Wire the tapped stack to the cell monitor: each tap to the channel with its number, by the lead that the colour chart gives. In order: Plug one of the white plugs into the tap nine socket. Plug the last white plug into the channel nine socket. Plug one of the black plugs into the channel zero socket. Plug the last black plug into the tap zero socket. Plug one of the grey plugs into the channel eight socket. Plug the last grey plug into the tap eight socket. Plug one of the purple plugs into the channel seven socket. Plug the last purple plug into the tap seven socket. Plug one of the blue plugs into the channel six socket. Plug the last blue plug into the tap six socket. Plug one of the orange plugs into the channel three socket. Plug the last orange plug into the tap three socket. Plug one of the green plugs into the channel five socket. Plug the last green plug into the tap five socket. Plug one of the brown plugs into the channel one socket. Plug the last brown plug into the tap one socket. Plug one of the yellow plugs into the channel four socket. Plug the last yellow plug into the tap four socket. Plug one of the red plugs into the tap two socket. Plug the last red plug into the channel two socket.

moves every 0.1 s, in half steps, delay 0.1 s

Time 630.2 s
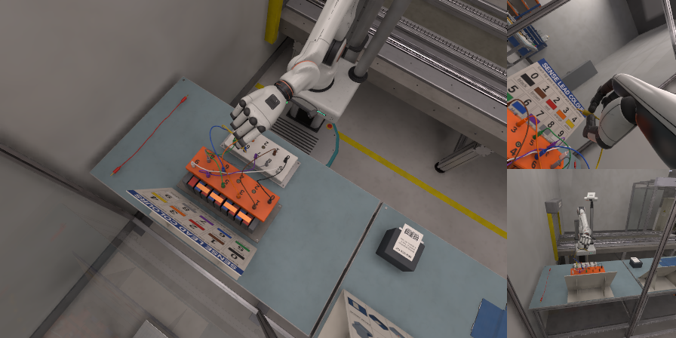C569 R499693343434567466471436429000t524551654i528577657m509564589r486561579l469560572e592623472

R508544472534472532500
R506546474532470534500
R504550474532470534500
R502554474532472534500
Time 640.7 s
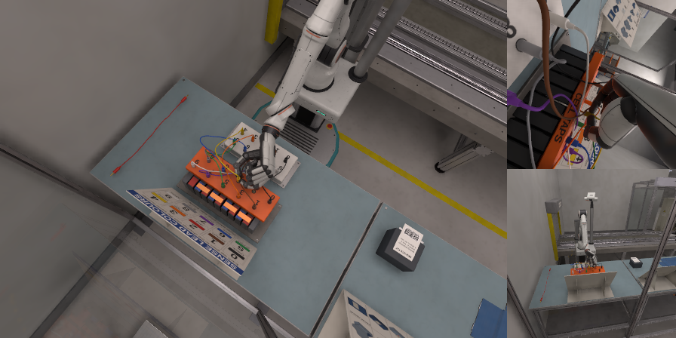C569 R499736328416531455548502412000t523551655i526577658m510563594r486559584l469558576e569627436

R498518504r500501497l500501498
R498520506m500501497r500501497l500501498
R498522504
R500524504
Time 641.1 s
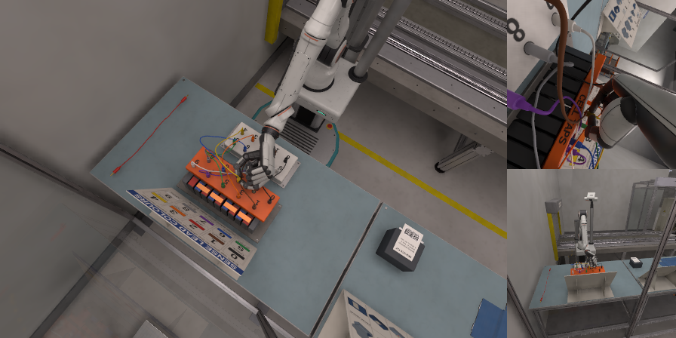C569 R499738328416530455548501412000t521552655i526577658m510564590r486561580l469559573e568628434

R500528504
hold
hold
hold
R500510506t507516492i503483489m500500501r499500500
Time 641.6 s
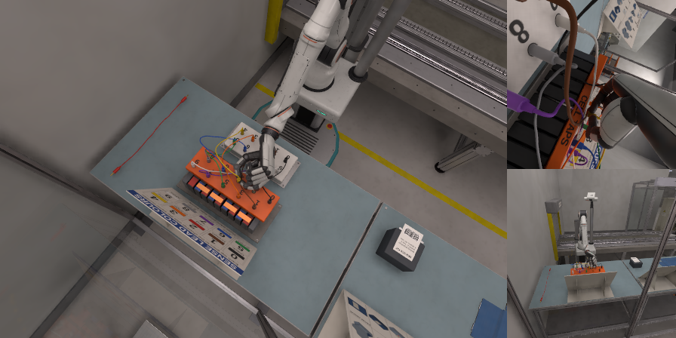C569 R499739328416530455548501412000t519553654i526577658m510564589r486561580l469559573e567628432

R500500506t506506496i501495494m500499507r500500504l501497503
R500498504t505494501i499508498m499497511r501495508l501497509
R500500504t503490502i497513499m499500509r500498507l501497510
Rt502488502i497513500m500500504r500499504
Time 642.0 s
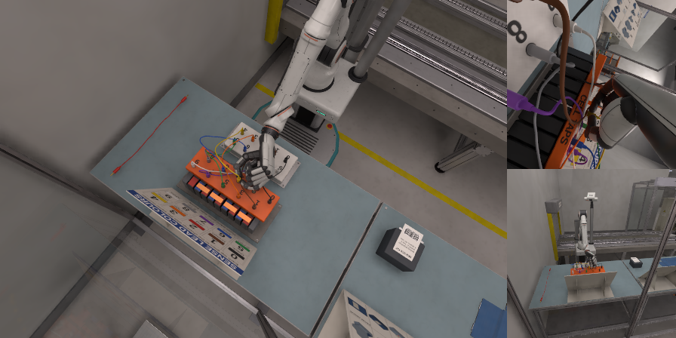C569 R499739329416531455547501412000t523552654i527579656m509562596r486559584l469556577e568628434

Rt501494500m500500503r500500503
Rt500499499i498504500m500500503r500500503l501500502
R502498502t500501499i499502500m500500503r500500503
Ri499500500m500500503r500500503
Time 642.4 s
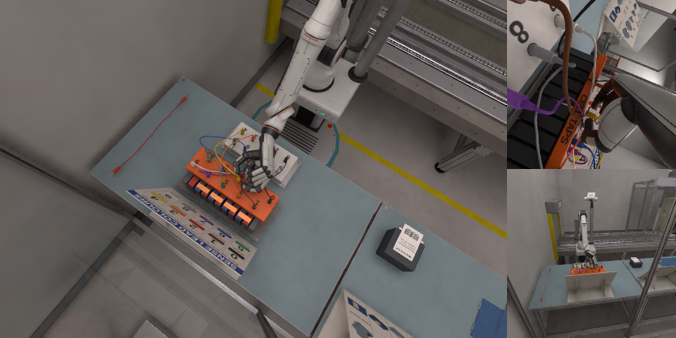C569 R499739329416531455547502412014t525542655i524593656m509562602r486557590l469555584e568628434

Ri500498500r500500503
Ri500497500
Rr500500501
hold
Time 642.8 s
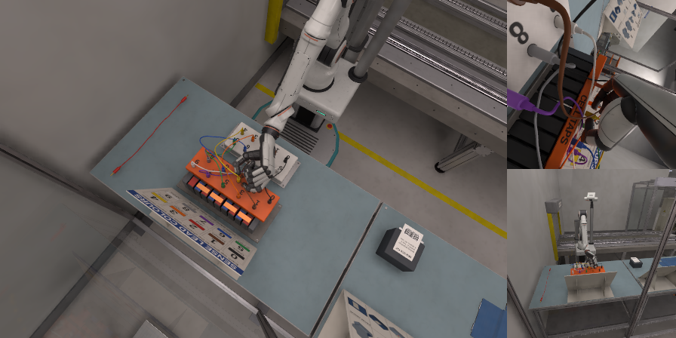C569 R499739329416531455547502412013t524542655i524592657m509562605r486557594l470555585e568628434

R498492502
R496484500
R494478500
R494478500
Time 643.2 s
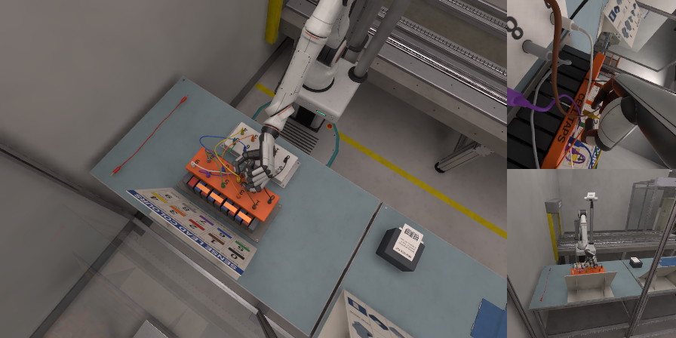C569 R499736329416531455547502412013t524542655i524591657m509562605r486557594l470555585e569627436

R496480498
R498486500
hold
hold
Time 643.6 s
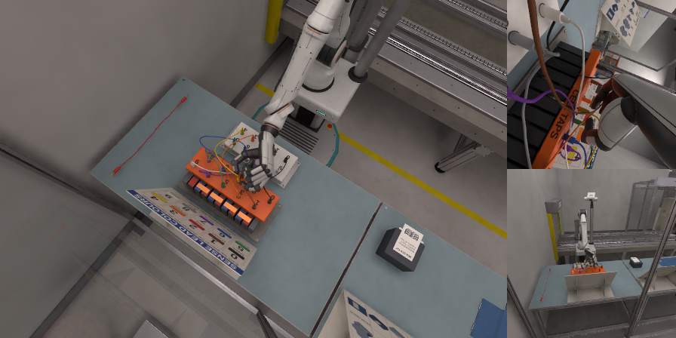C569 R498733328416531455547502412013t524542655i524591657m509562605r486557594l470555585e570626437

hold
Rt500502500i500497500
Rt500504500i501495500
Ri501495500
Rt500503500i501495500
Rt500503500i500495500
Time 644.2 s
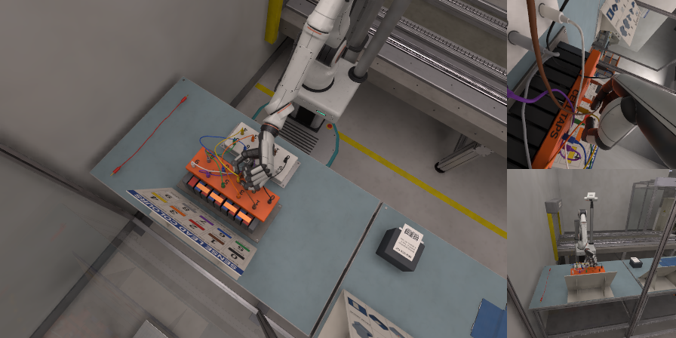C569 R498733328416531455547502412008t524546655i525587657m509562605r486557594l470555585e570626438

Ri500495500
Rt500503500i500494500
Rt500503500i501494500
Rt500504500i501494500
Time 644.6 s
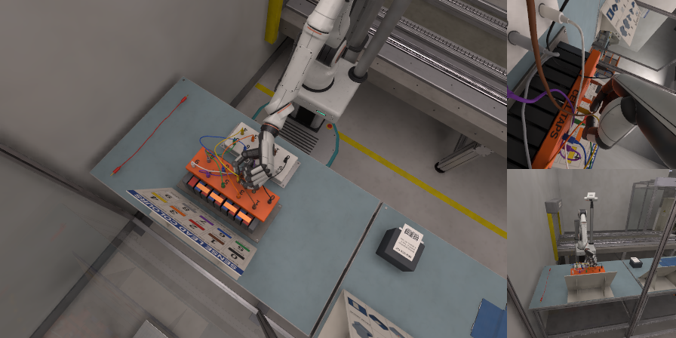C569 R498733328416531455547502412002t524549655i525582657m509562605r486557594l470555585e570626438

Rt500504500i501494499
Rt500504500i501494499
Rt500504500i500498499
Rt500503498i500495497
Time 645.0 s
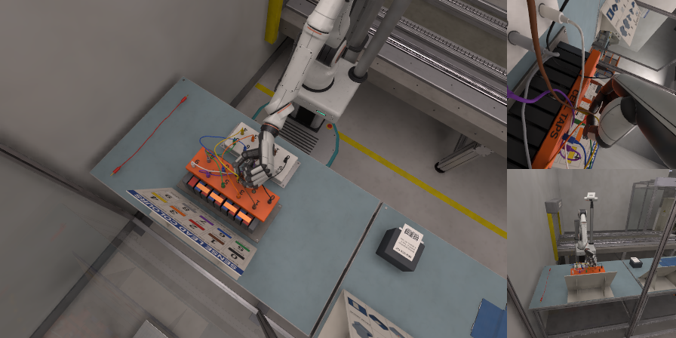C569 R498733328416531455547502412000t524552655i526577658m509562605r486557594l470555585e570626438

R498498502t501510494i502488493m500500497r500500496l500501497
Rt502516491i504482490m500500495l501500496
Rt502518491i504482489r500500496l501501496
Rt502517491m500500495r500500496l501501496
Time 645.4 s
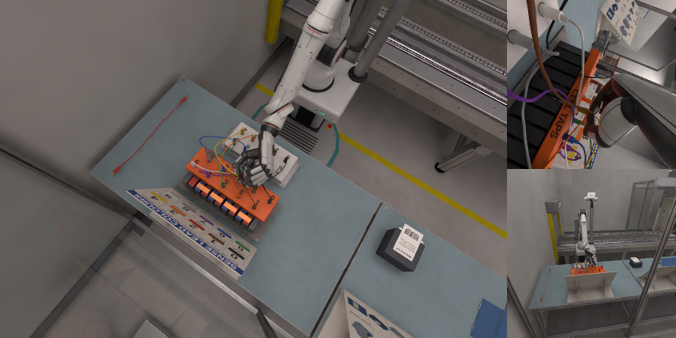C569 R498733328416531455547502412000t525554654i526575657m509562602r486557591l470556582e570626438

Rm500500496r500500496
Rt502517491m500500496r500501496l500501497
Rm500500496r500501496l500501497
hold
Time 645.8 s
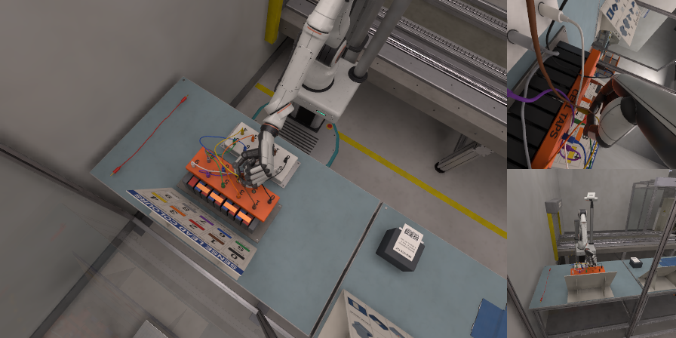C569 R498733328416531455547502412000t525554654i526575657m509562596r486558585l470557577e570626438

R500500502m500500496r499501496l500501497
R500502502m500500496l500501497
R502506502
R502510502m500502498r500502498l500501498
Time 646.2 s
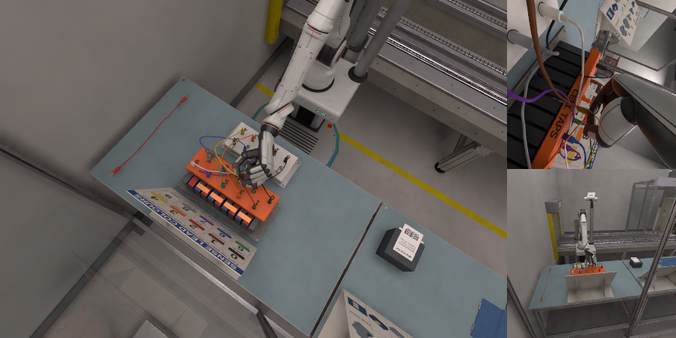C569 R498733328416531455547502412000t524554654i526575657m510562591r486559581l469559574e570626437

R500514504
R500516504
R500518504
R502520504
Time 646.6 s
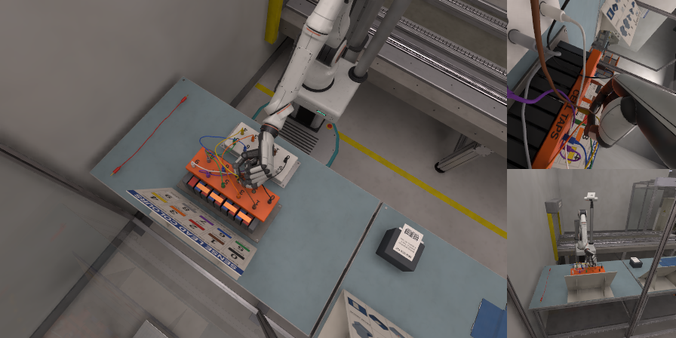C569 R498734328416530455548501412000t523555654i526575657m510564589r486560580l469560572e569626437

R502522506
R500516504
hold
hold
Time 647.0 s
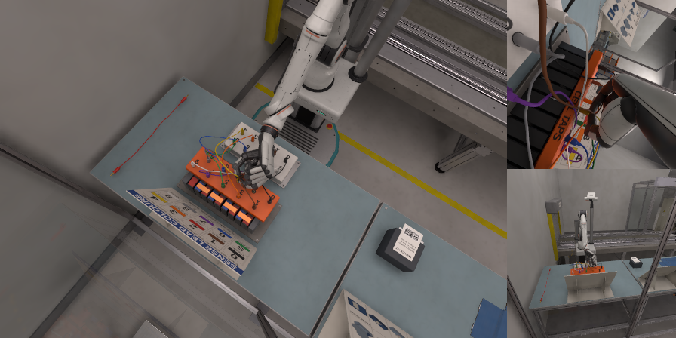C569 R498735328416530455548501412000t523555654i526575657m510564589r486560580l469560572e569627436

R500506504t504514493i503486491m500500501r499500501l501499501
R500498504t503504497i501497496m499501504r500499502l502497503
R500498504t502492501i499511499m499498508r500498507l501498506
Rt501487503i498515500m500498513r500497512l501498507
Rt500487503i497516501
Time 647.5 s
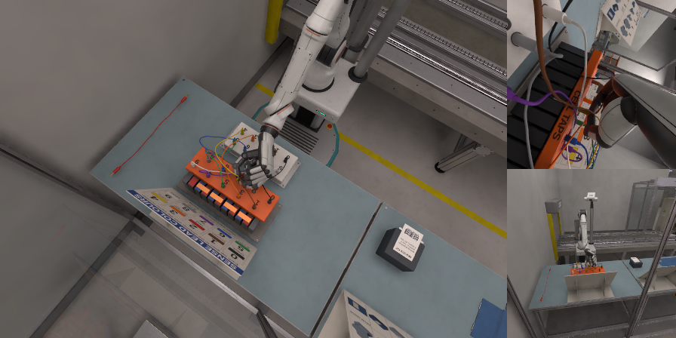C569 R498735328416531455547502412000t524553653i527578655m509564594r486559583l470557575e569627437

Rt500494500i499507501m500500507r500499506l500499502
Ri500501500l500500502
R502498504t500501499l500500502
Rl500500502
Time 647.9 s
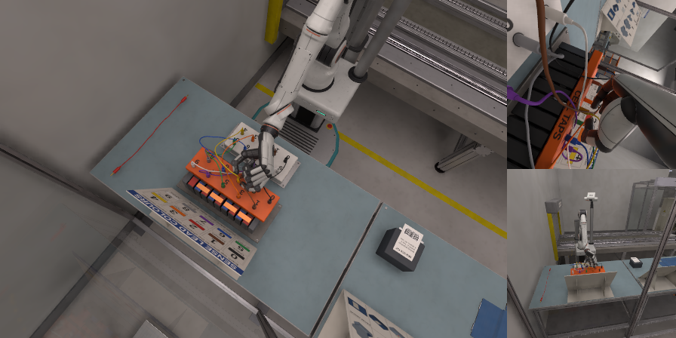C569 R498735328416531455547502412014t525542655i525592657m509562605r486557593l469556581e569627436

R500498502l500500502
Rl501500502
hold
R502498502
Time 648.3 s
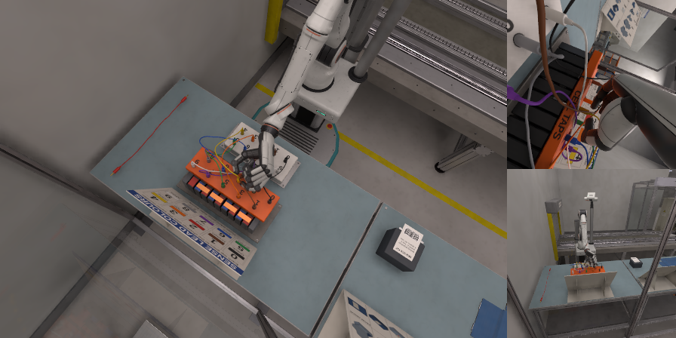C569 R498735328416531455547502412013t524542655i525591657m509562605r486557593l469556584e570626437

R506498508
R512498516
R518496520l500499501
R520494522502500498500
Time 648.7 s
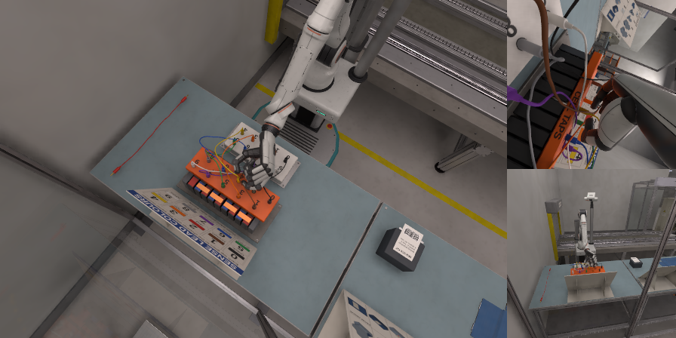C569 R499735330416531455547502412013t524542655i525591657m509562605r486557593l470556584e570626438

R524490526508500494500
R528486530514500492500
R530478532516500488500
R528472530518502486500
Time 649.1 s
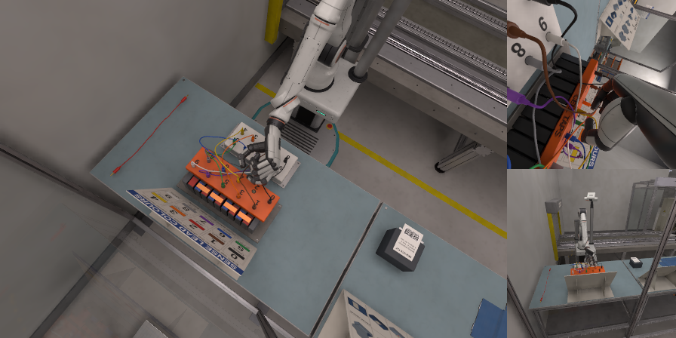C569 R505733335417536457548505412013t524543655i525591657m509562605r486557593l470555585e576624446

R520472520516502488500
R512474512512500492500
R504482508508500494500
R500488504506500496500
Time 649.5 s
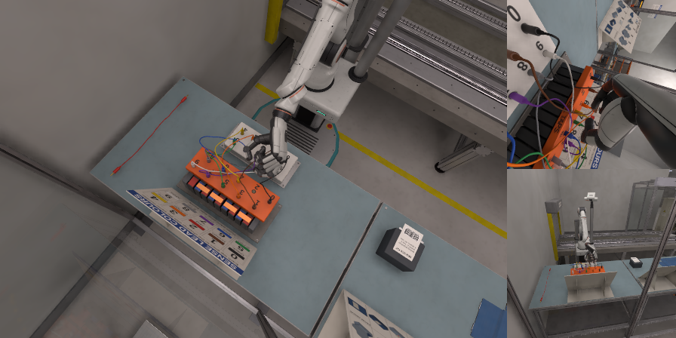C569 R510728340420547462548511413013t524543655i525591657m509562605r486557593l470555585e584622458

hold
hold
R500500502
hold
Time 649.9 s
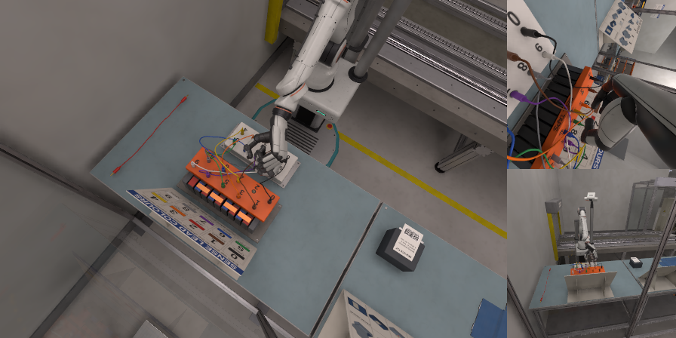C569 R510727340421549463548512413013t524543655i525591657m509562605r486557593l470555585e585622459

R500496502
R500486502496500500500
R498470502494502502500
R490442504488504504500
R476420504482510504500
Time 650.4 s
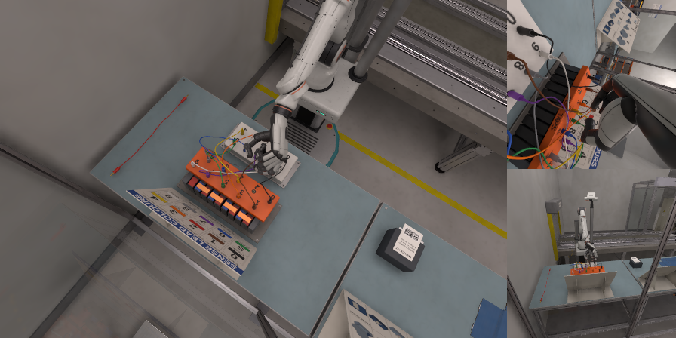C569 R510724341421548462548511413013t524543655i525591657m509562605r486557593l470555585e586622461

R444414507478522500500
R412420511476532492500
R390444515474538484500
R380466516474542480500
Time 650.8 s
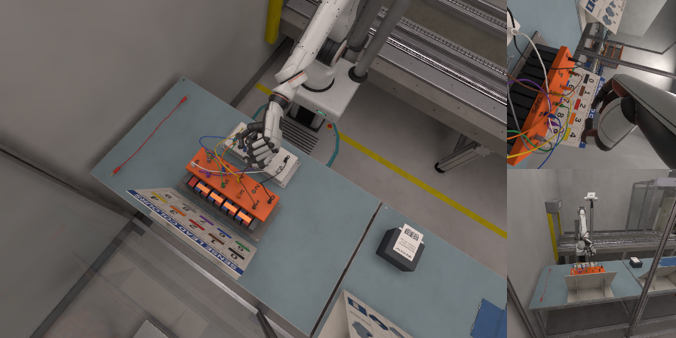C569 R498707342416544467535496406013t524543655i525591657m509562605r486557593l470555585e590623466

R378486516474544478500
R382496516474544478500
R382506516474544476500
R386514516474542476500
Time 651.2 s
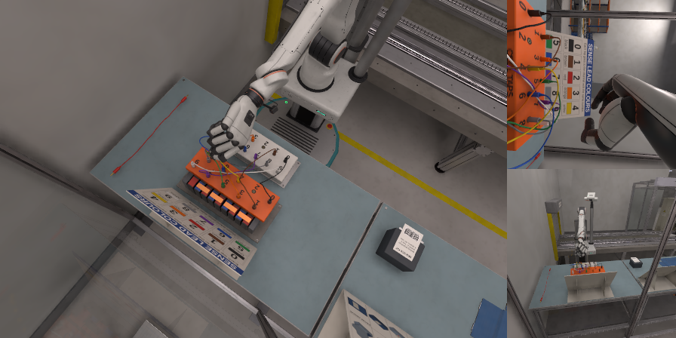C569 R473703346417554484502474403013t524543655i525591657m509562605r486557593l470555585e583622457

R390520517474542478500
R390524517472542478500
R396528517472540480500
R398532517472540480500
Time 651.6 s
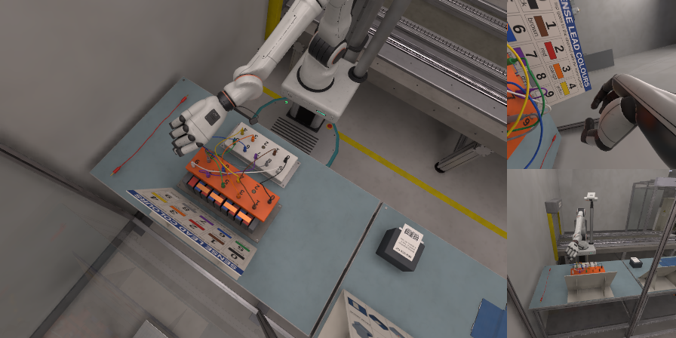C569 R449707350427568496466459415013t524543655i525591657m509562605r486557593l470555585e570624446

R400534517470540480500
R402538517470540480500
R410540517470540480500
R414542517468540480500
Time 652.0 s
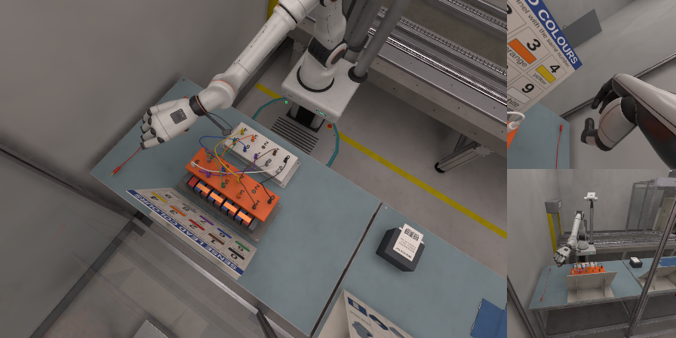C569 R427715354440580499437451440013t524543655i525591657m509562605r486557593l470555585e556630436

R418544515466538482500
R418546517466538482500
R424548515466538482500
R426550515464536482500
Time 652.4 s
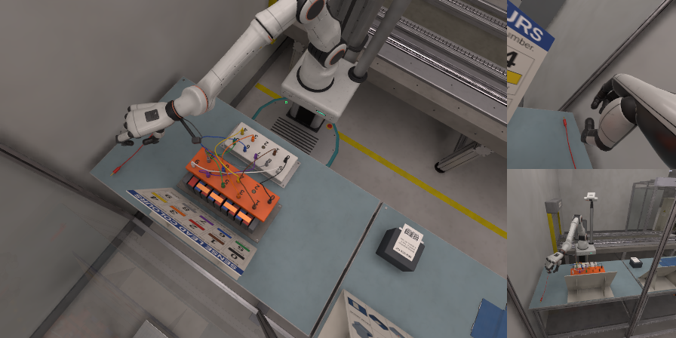C569 R409726357453588493416453473013t524543655i525591657m509562605r486557593l470555585e542639429

R432554515464536482500
R436556515464536482500
R440560513462534481500
R446562511462532481500
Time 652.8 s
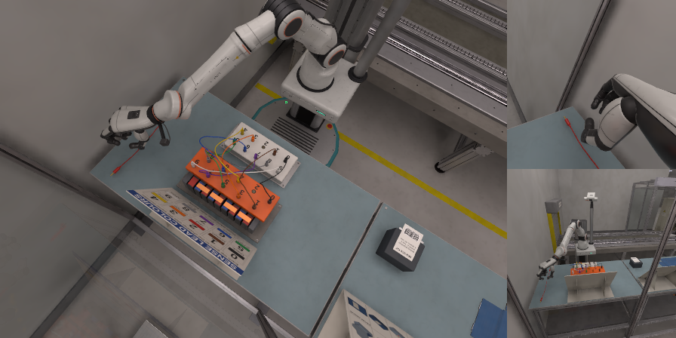C569 R395737360464591479407465509013t524543655i525591657m509562605r486557593l470555585e530650425

R454562511462532479500
R462564509464530480500
R470562508470526484500
R480554502476520486500
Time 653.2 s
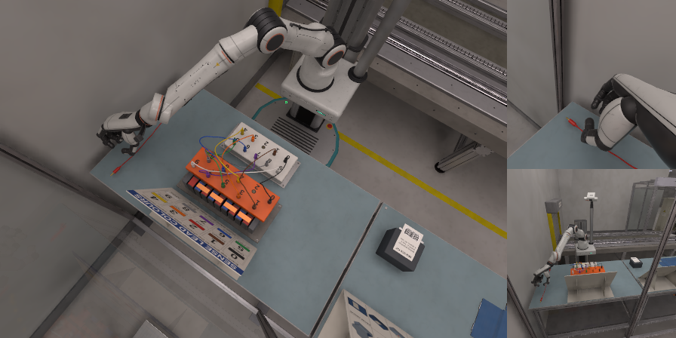C569 R384753361472587460409490540013t524543655i525591657m509562605r486557593l470555585e518666423

R490538498484514492500
R496528500492508496500
R502512498
R502502500500500500500
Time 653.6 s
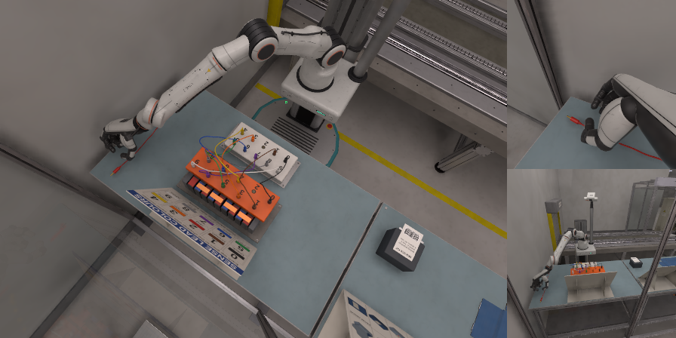C569 R381761360474584453413500549013t524543655i525591657m509562605r486557593l470555585e515671423

hold
hold
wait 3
R504496500
R506496500
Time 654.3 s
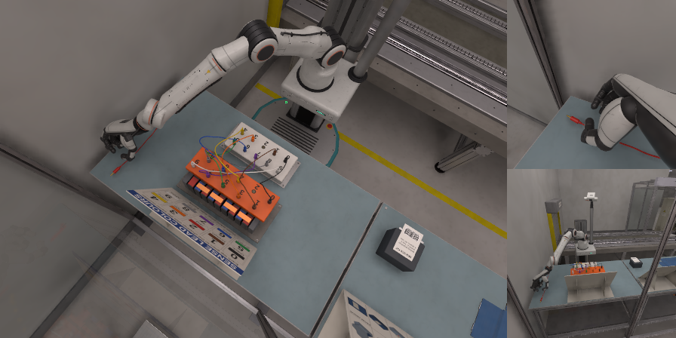C569 R381761360474584453413500549013t524543655i525591657m509562605r486557593l470555585e515671423

hold
hold
hold
R498500496
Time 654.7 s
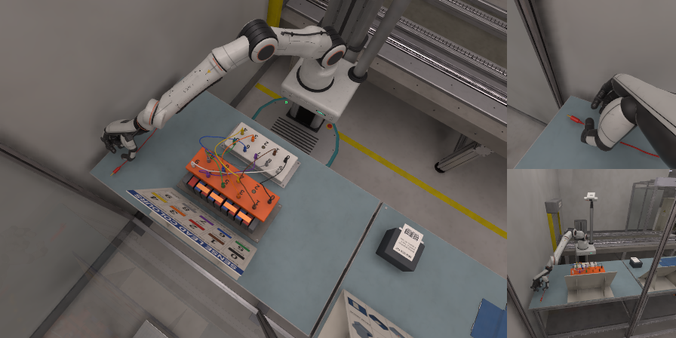C569 R382761360474584453413500549013t524543655i525591657m509562605r486557593l470555585e515670423

R496504488
R490510476
R484516468
R482528464
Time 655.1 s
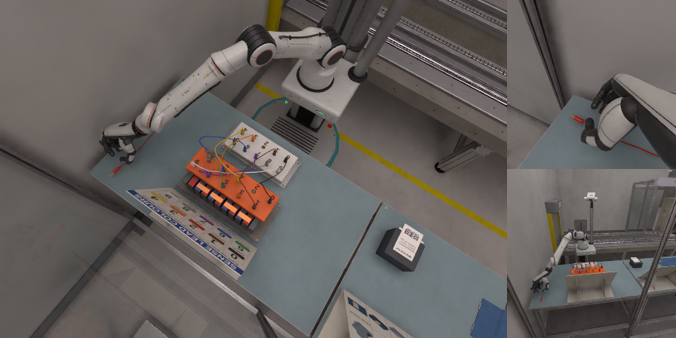C569 R380763356474584453413500548013t524543655i525591657m509562605r486557593l470555585e514674421

R482536464498502500500
R488538474498502502500
R494536488
R500526498
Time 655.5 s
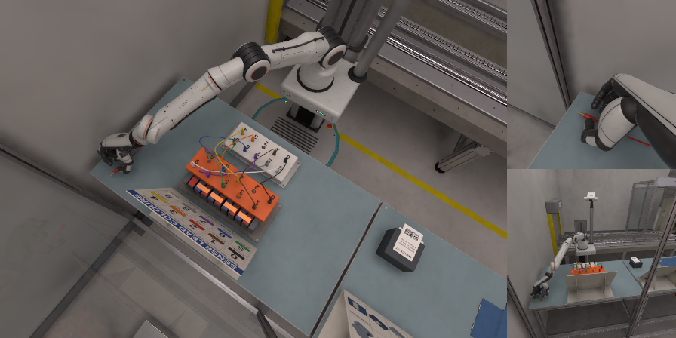C569 R376772350474584453413500549013t524543655i525591657m509562605r486557593l470555585e510689417

R502516502
R502512502
R502508500
R502504500
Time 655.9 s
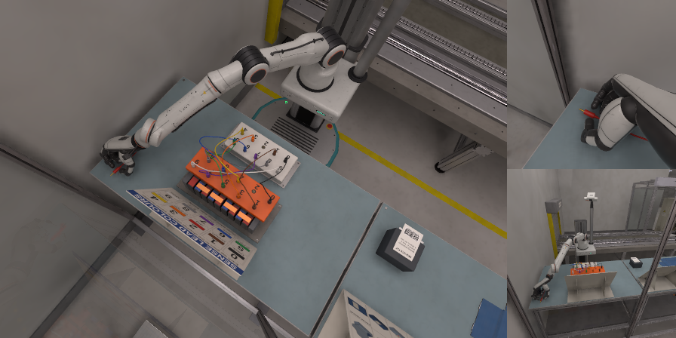C569 R376776350473584453413500549013t524543655i525591657m509562605r486557593l470555585e510691416

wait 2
Rt500504500i500495500
hold
Rt500504500i501495500
Rt500503500i501495500
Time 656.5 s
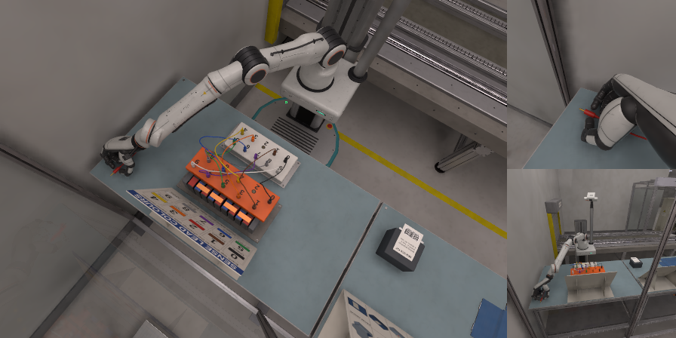C569 R376776350473584453413500549009t525545655i525588657m509562605r486557593l470555585e510691416

Ri500495500
Rt499503500i500495500
Rt499503500i500495500
Rt499504500i500495500
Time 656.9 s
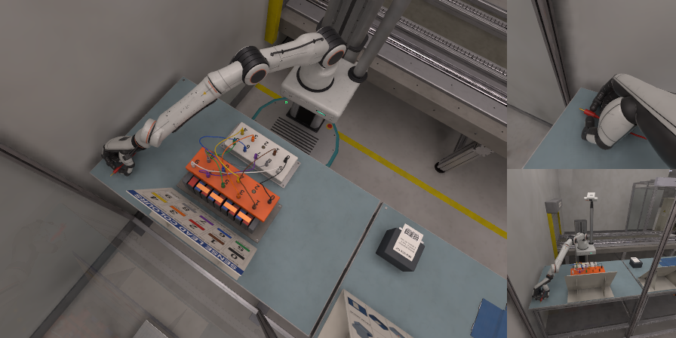C569 R376776350473584453413500549004t525547655i525583657m509562605r486557593l470555585e510691416

Rt499504500i500498500
Rt499500499
Rt500502498i501497498m500500499l501501499
Rt500504498i501494497m500500496r500501497l501501497
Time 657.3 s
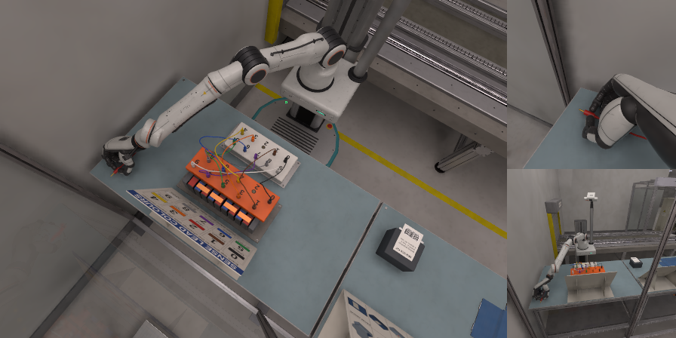C569 R376776350473584453413500549000t525550655i526580657m509562605r486557593l470555585e510691416

Rt500506498i501494497m500500495r500500496l501501496
R502498502m500500495r500500496l501500496
Rt500506498i501495498m500500495r500500496l501501496
Rm500500496r500500496l501501497
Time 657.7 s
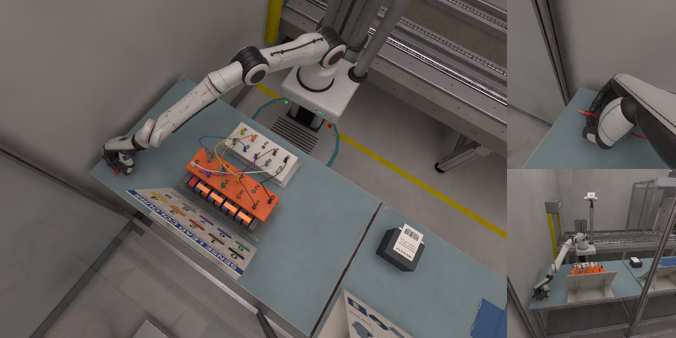C569 R376776350473584453413500549000t525550654i526578656m509562600r486557590l470556581e510691416

Rm500500496r500501496l500501497
Rm500500496r500501496l500500497
Rm500500496r500501496l500501497
Rt501507498i501494497m500501496r499501497l500501497
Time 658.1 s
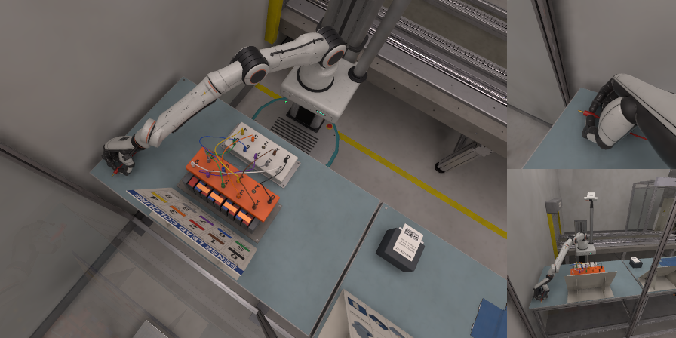C569 R376776350473584453413500549000t525550654i526578657m509562594r486557584l470557576e510691416

R502492502t501512495i502489494m500501498r499502498
R502482502t502517492i503484491m500501499l500501499
R504472502502500502500t502513494i503487493m500501499r500502498l500501499
R504466502t502509496i502491495m500501498r500502498l500501498
